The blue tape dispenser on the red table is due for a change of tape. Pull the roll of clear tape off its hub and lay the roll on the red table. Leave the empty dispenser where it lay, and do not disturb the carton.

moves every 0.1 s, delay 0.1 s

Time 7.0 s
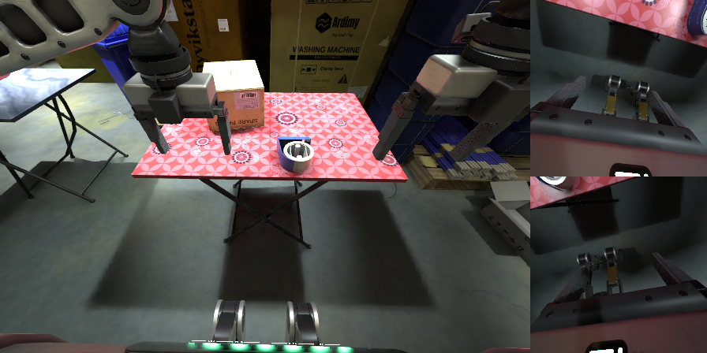C549 R562547301500600500600500498110e621519270 L470556315500600500600500498110e403518293

hold
R497502506500502500500 L504502506502499498500
R493506516500505500500e494494508 L510504515505497494488
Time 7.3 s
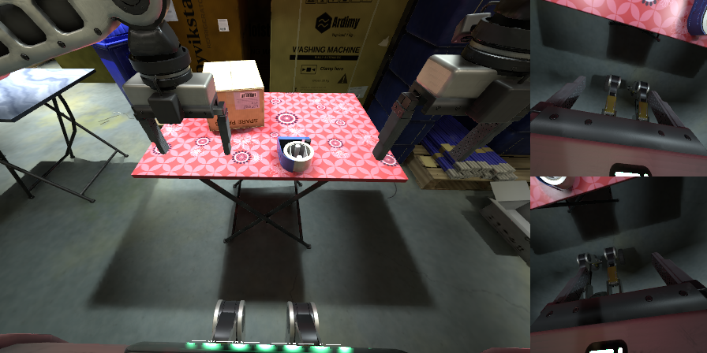C549 R561547302500600500600500496110e620519271 L470557317501600501600499498110e403518294

R488511527500508500500e489494515 L517508526508495489500
R483514536500510500500e482499524 L523511536511493485465
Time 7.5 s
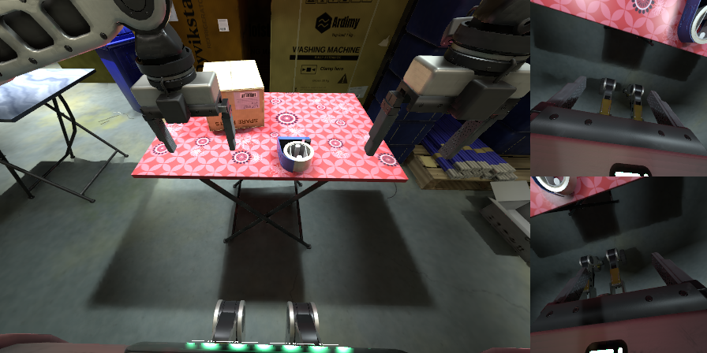C549 R559550308500600500600500490110e618517274 L474558322509599507600491502098e403520294

R479518542500512500500e477504529 L528514543512492483500
R477520546501513500500e473504530 L530515547512491481475
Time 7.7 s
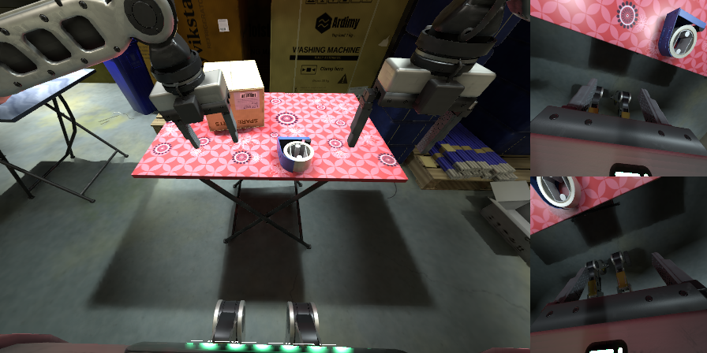C549 R554553317500600499598500481110e613518281 L480561331521596517597478506073e404524295

R476522547501513500500 L530514548513491480500
R476523546501514500500 L531513547513492479476
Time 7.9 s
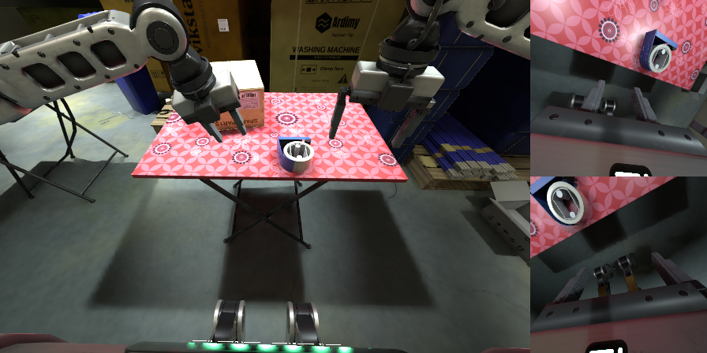C549 R549558328500600500596500472110e606519287 L487565342533590527592463510048e405528295

R478525546500514500500 L531514547512493479500
R479526547501513500500 L529515547511493479476
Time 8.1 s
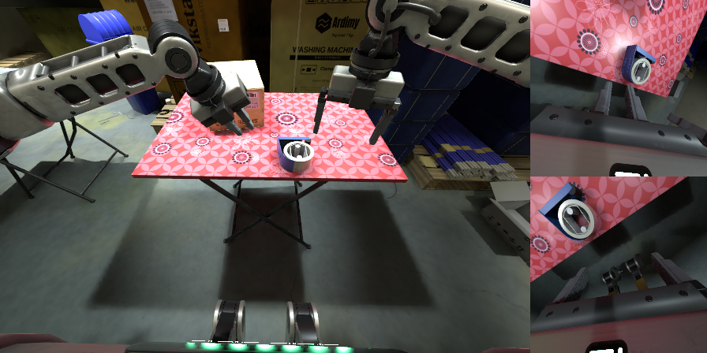C549 R544564338500600499592499461110e599521293 L494568352545581537585448511024e407534296

R479528546501513500500 L528517547511493478500
R478530545501514500500 L528518545511493477500e516531502
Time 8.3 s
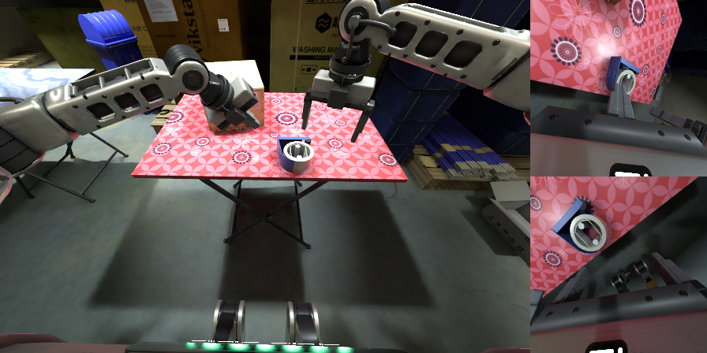C549 R539570348500600499588499452110e590523298 L500572363555570545575434511000e410541297

R480531539501513500500 L526519539509494478500e517529501
R483531530501511501500 L522519532508496481500
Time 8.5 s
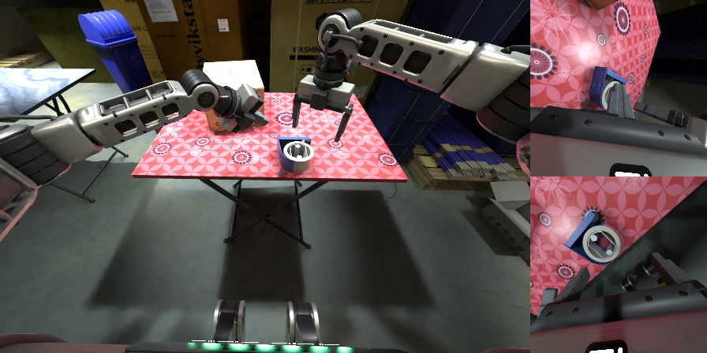C549 R535577357501600499582499443110e580526302 L506576371564557552562422509000e415547298

R488528521501509501500 L518517523507497485500
R494524513501506500500 L513515515505497489500
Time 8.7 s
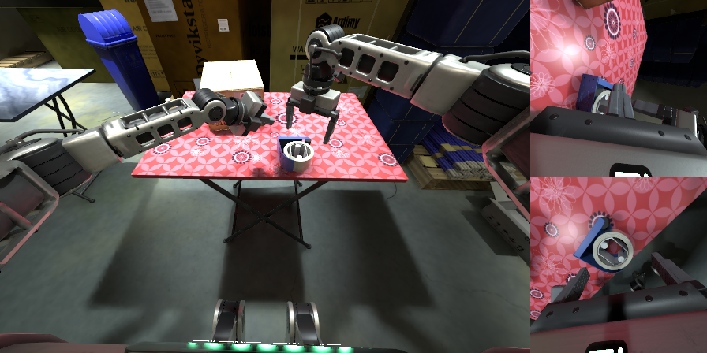C549 R532583362500600499578499438110e574529304 L510580377568547556553415507000e419553298

R498518506501503500500 L509512510503498493500
R499511503 L505508506
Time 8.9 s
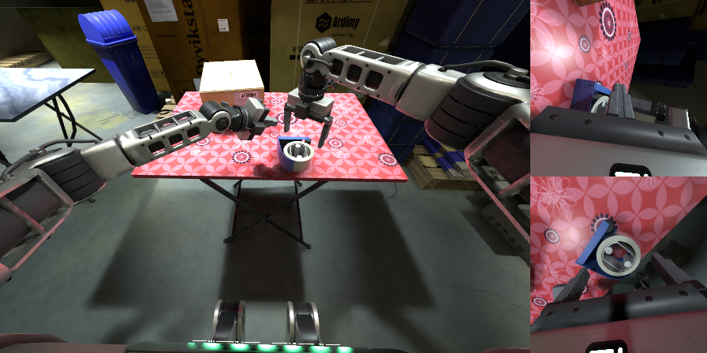C549 R531587363500600500577500436110e572531304 L512582379570541558548412505000e421556297

R500506501500501500500 L503504503
R500503500 L501502501
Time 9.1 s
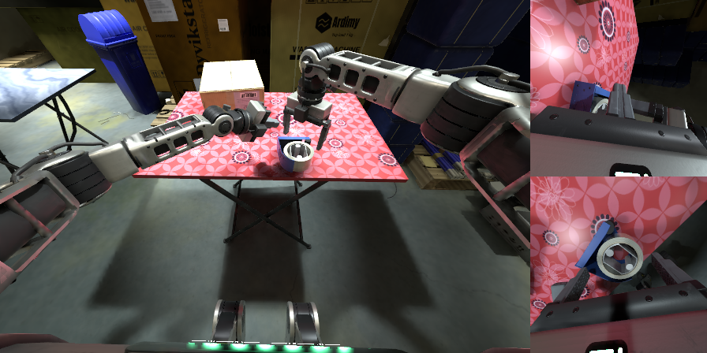C549 R531589364500600499576500435110e572531304 L513583380570541558547412505000e422556298

hold
L500501500
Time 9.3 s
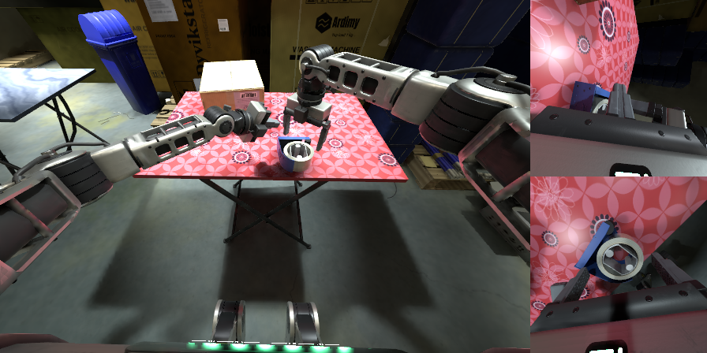C549 R531589364500600499576500435110e572532304 L513584380570541558547412505000e422556298

hold
hold
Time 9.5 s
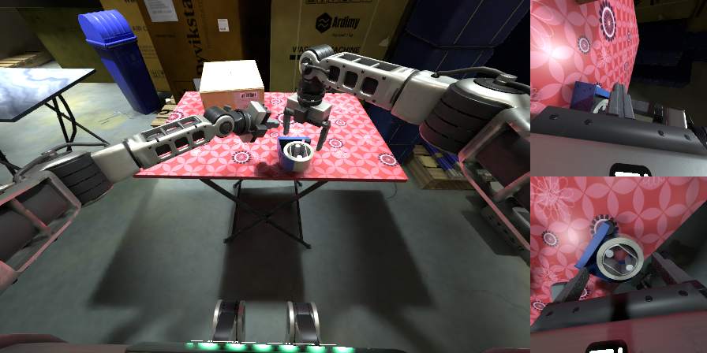C549 R531589364500600500576500435110e572532304 L513584380570541558547412505000e422556298

R499501500
R498505497 L502504501
R496509495 L503508501500501499500
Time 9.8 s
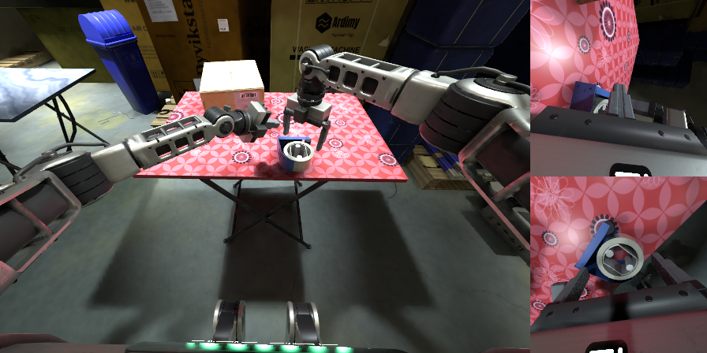C549 R531589363500600500576500435110e572532304 L513584380570541558547412505000e423557298

R497511496501501500500 L504509501
R498512497 L503509501
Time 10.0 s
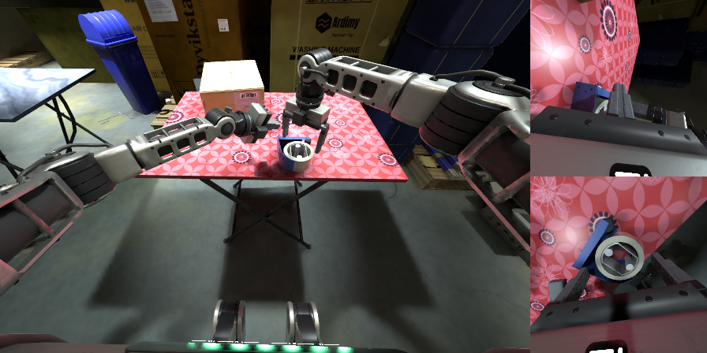C549 R530592362500600500576500435110e572533304 L514586380571540558546412505000e424557298

R500513498 L503509500
R501513500 L501510499
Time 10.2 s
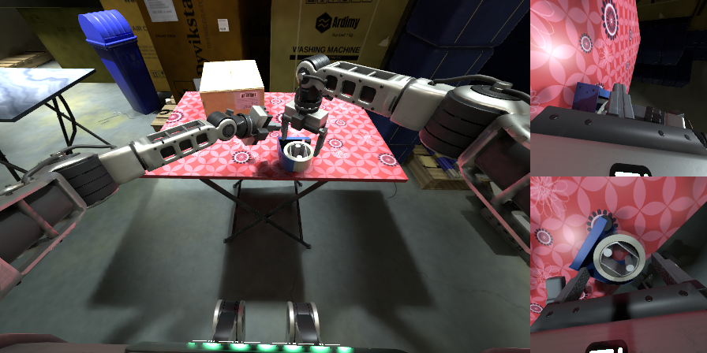C549 R530594362500600500576500434110e573535304 L514588380571540558546412505000e425558298

R500512500 L501510498
R499511500 L503510498
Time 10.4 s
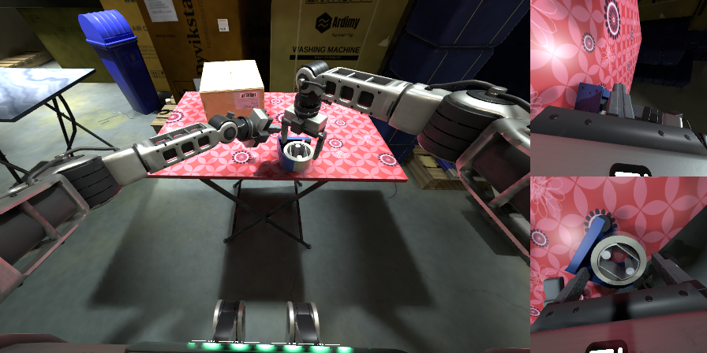C549 R530597362500600500575500434110e572536304 L514590380571540558546412505000e425559297

R500509500 L502509499
R500507500 L501507500
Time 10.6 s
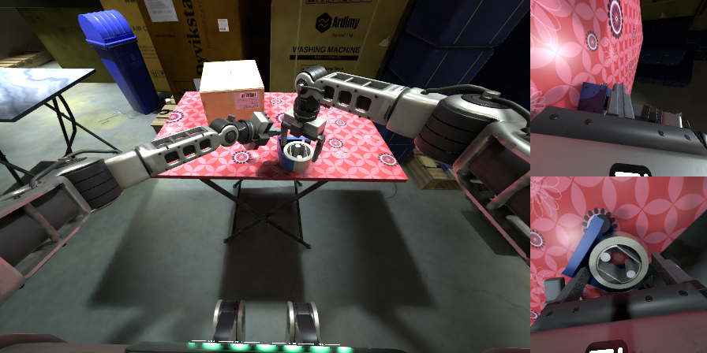C549 R530600362500600500576500434110e572537303 L515592380571540558546412505000e426560297

R500504500 L500505500
R500502500 L500504500
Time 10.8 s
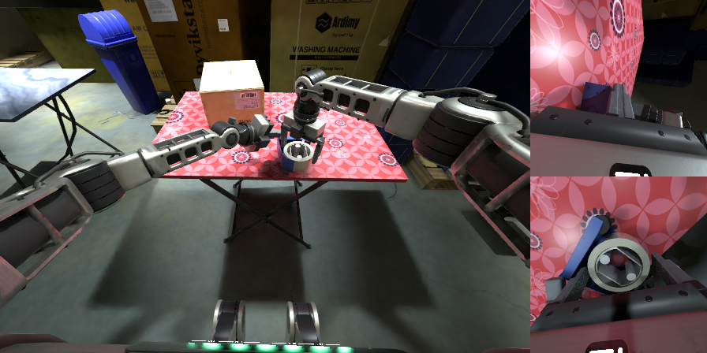C549 R530601362500600500576500434110e572538303 L515593380571540558546411505000e426560297

L500504500
hold
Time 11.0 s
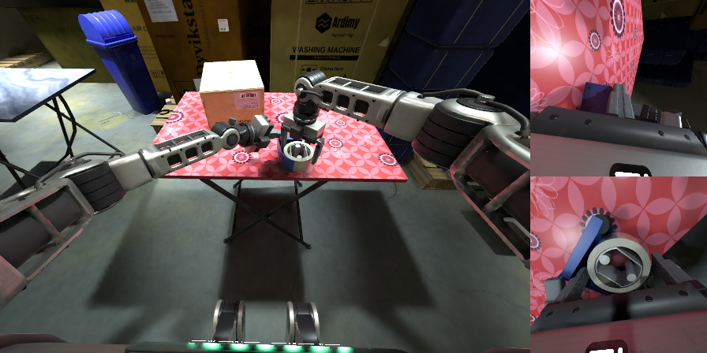C549 R530601362500600500576500435110e572538304 L515594380571540558546411504000e426561297

hold
R500501500500500500460
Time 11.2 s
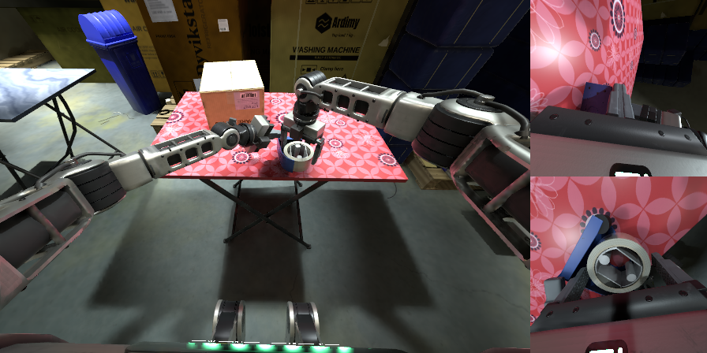C549 R530601362500600500576500434110e572538304 L515594380571540558546411504000e426561297

R500501500500500500460
R500500501500500500460
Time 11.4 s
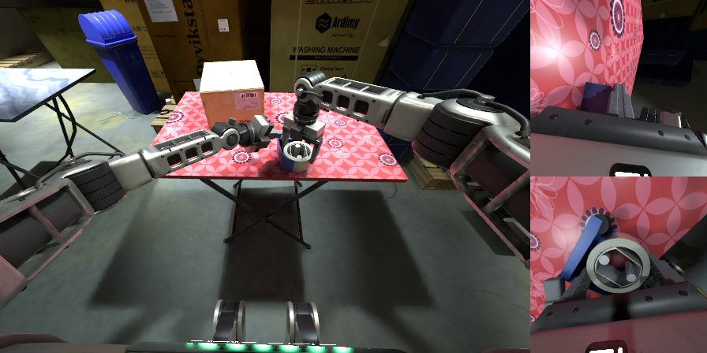C549 R530601362500600501576500434097e572538304 L515594380571540558546411504000e426561297

R500500500500500500490
R500499500500500500490
R500498500500500500490
R500494501
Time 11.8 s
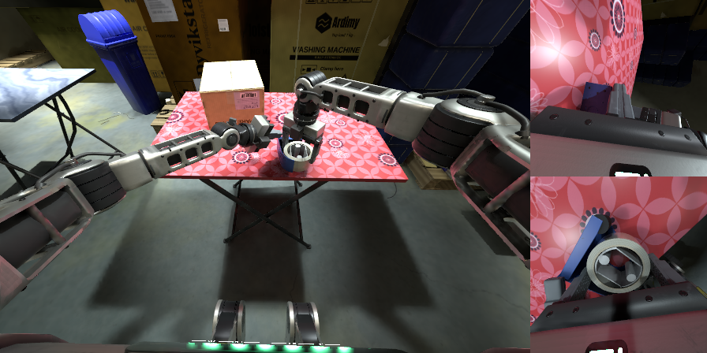C549 R530601362500600500575500434098e572538303 L515594380571540558546411504000e426561297

R500488501
R500483501
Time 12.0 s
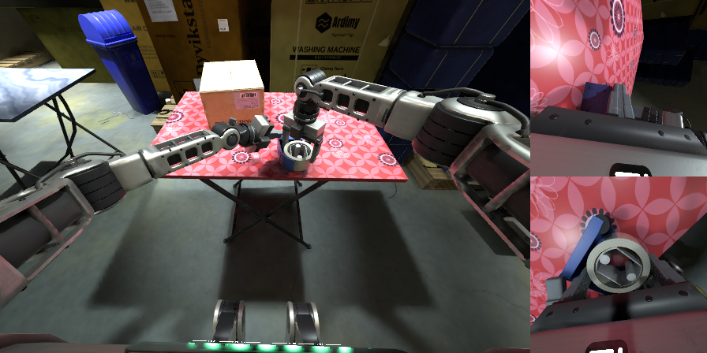C549 R530599362500600501576500434098e572536304 L516594380571540558546411504000e427561297

R500481500 L499504500
R500479500
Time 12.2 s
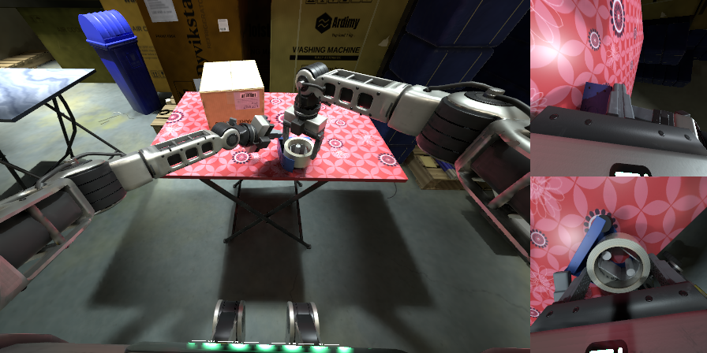C549 R530595362500600501575500434098e573534304 L516594380571539558546411504000e427561297

R501478500
R501481500 L499502500
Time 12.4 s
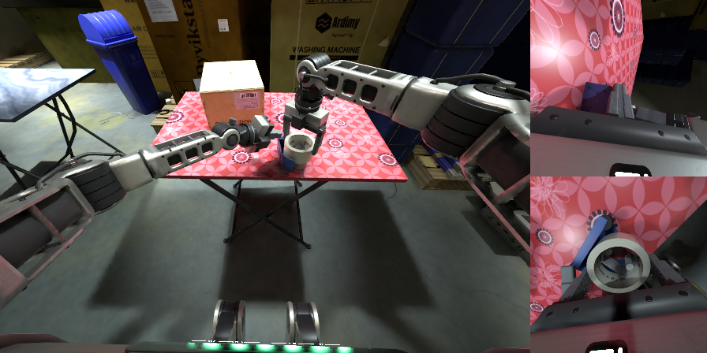C549 R530590362500600501576501434098e573532304 L516594380571539558546411504000e427561297

R500485500 L499499500
R500489500 L499497500
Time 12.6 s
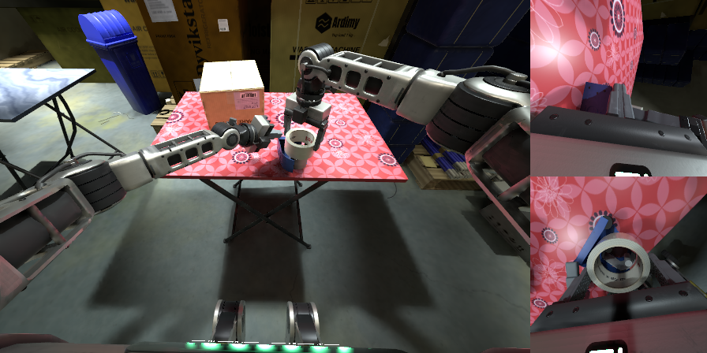C549 R530586362500600501576500434098e574530304 L516593380571540558546411505000e426561297

R500494500 L499495500
R500497500 L499494500
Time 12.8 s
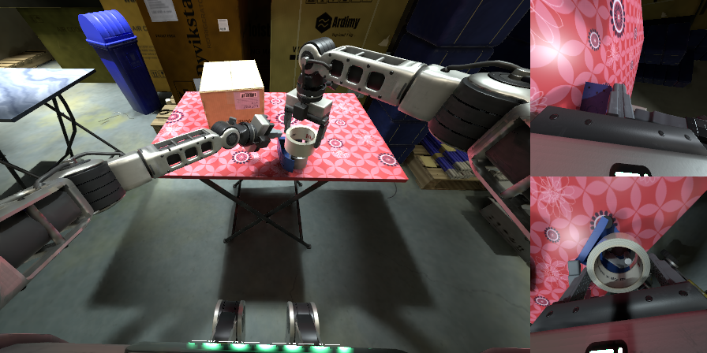C549 R530585362500600501576500434098e574530304 L515592380571540558546411505000e426560297

hold
R499499500
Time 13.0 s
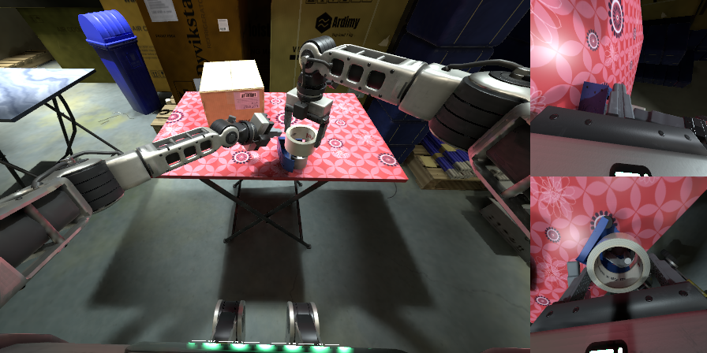C549 R530585362500600501576500434098e574529304 L515592380571540558546412505000e426560297

hold
hold
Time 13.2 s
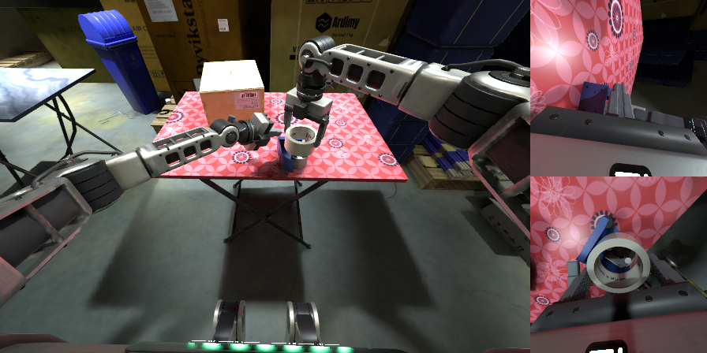C549 R530585362500600501576500434098e574529304 L515592380571540558546412505000e426560297

R509500501 L495493496
R519499502 L487487490e481494496
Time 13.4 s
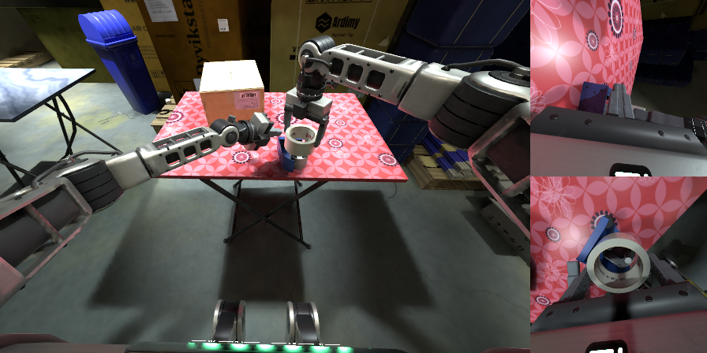C549 R531585362500600501576500434098e575529304 L514590379571540558546412505000e424560297

R527499503 L476485484
R532499503 L469486480
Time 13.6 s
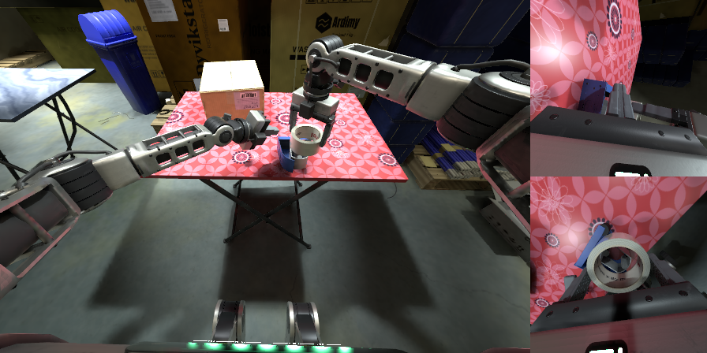C549 R537585363500600501575500434098e578529303 L509587376571540558546412505000e418558295

R537500503 L465489478
R540501503 L464491477
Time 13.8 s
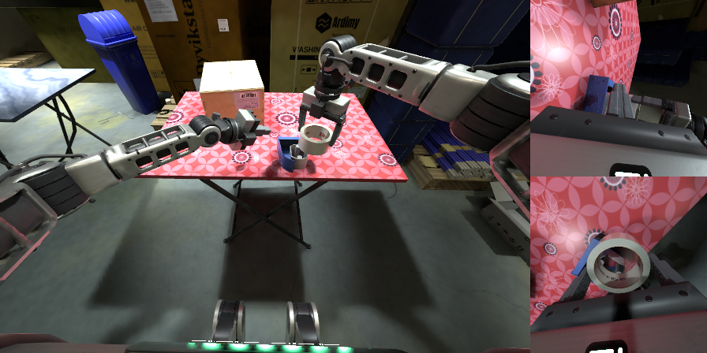C549 R545585363500600501576501435098e583529301 L501584371571540558547412505000e409558290

R541505504 L466493480500501500500
R539510505 L470494483
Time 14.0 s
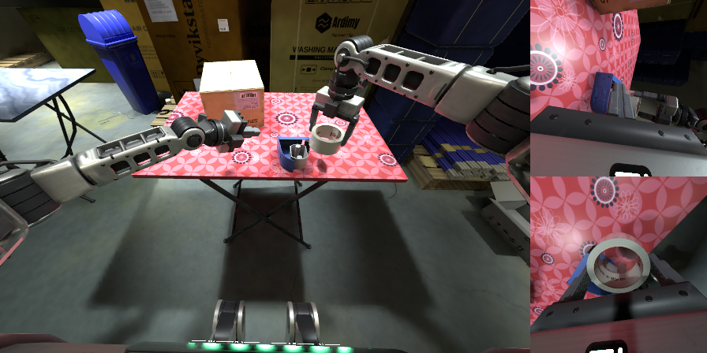C549 R555585364500600501576501434098e587530299 L494583366571540558547412505000e402556286

R534518504 L478495487
R527524503 L485496492
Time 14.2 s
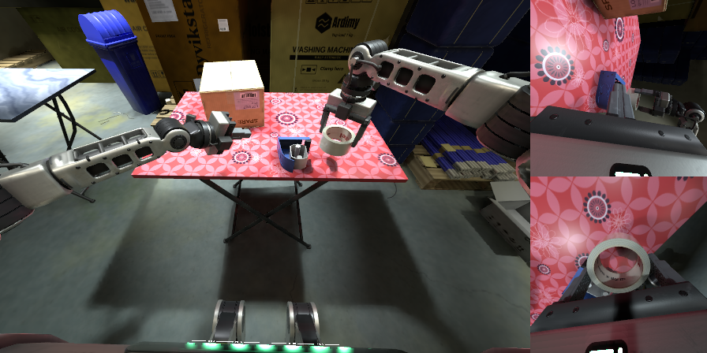C549 R562589365500600501576501435098e590532298 L488581363571540558547412504000e397554282

R517527502 L493498496
R508526501
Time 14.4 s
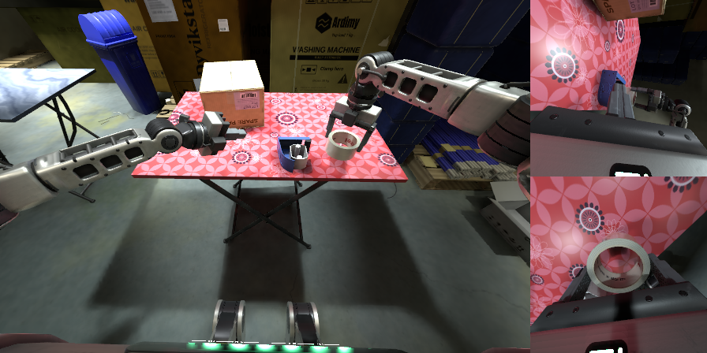C549 R567595365500600500576500434098e591534297 L486581362571540558547412504000e395553281

R503521501
R501515500
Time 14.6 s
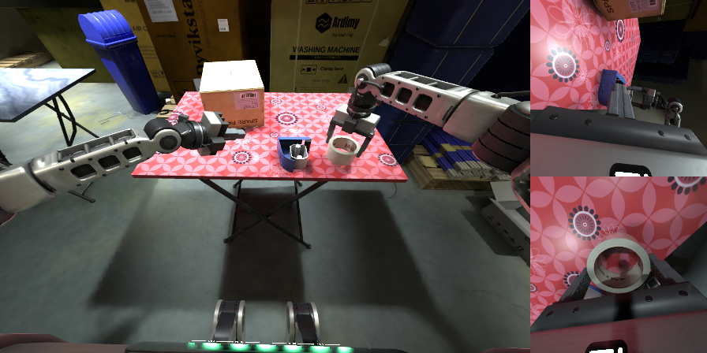C549 R567600366500600500575500434098e590537297 L486581362571540557547412504000e395553281

R500510500
R501506500
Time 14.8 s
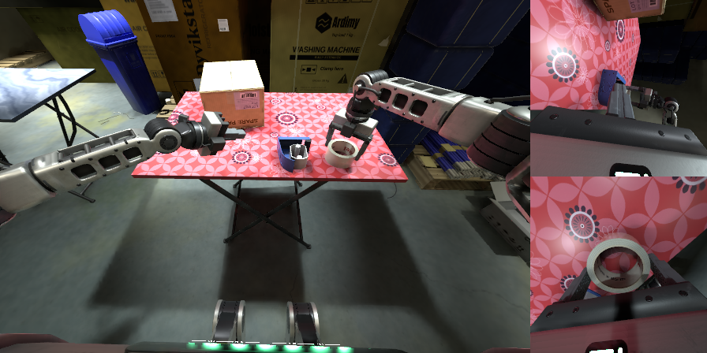C549 R567603366500600501576500434098e590538298 L487581362571540557547412504000e395553281

hold
hold
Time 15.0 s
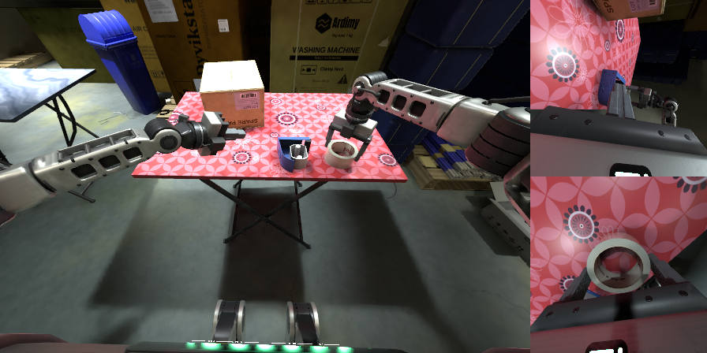C549 R567603366500600501576500434098e590538298 L487581362571540557547412504000e395553281

hold
R500500500
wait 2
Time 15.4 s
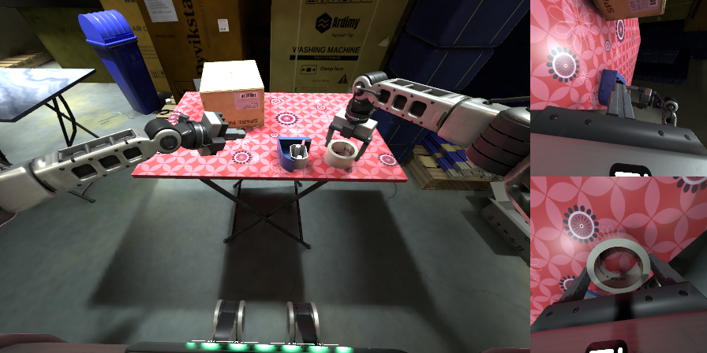C549 R567602366500600501576500434098e590538297 L487581362571540557547412504000e395553281

hold
R500501500500500500514
hold
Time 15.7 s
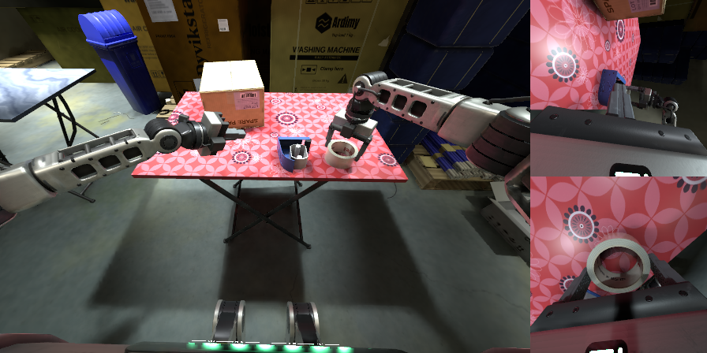C549 R567603366500600501576500434102e590538297 L487581362571540557547412504000e395553281

hold
hold
